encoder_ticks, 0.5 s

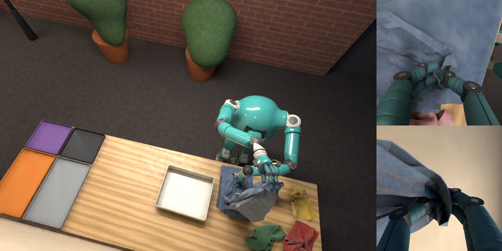R joints 123 42 -55 56 -144 38 -136, 683 -66 1627, 93 25 28, -29 0 96, 1, tips 0 -9 143, 12 9 148, -12 9 149. L joints 86 23 -72 83 -100 88 -104, 448 -35 889, 0 -1 -100, -100 -1 0, 0, tips 0 3 145, 12 -8 147, -12 -11 146. Torso joints 482. Base. Camera 957 -406 2483, -48 -7 -87, -23 97 5
3451,2522,1418,2685,413,2483,506,1,0,-9,143,12,9,148,-12,9,149,3028,2313,1230,2990,915,3051,868,0,0,3,145,12,-8,147,-12,-11,146,482,0,0,2048

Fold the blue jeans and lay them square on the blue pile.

3450,2522,1418,2685,409,2480,508,0,0,14,132,12,-15,135,-12,-15,136,3052,2326,1248,3004,940,3075,874,0,0,-22,129,12,13,136,-12,10,136,483,0,0,2048
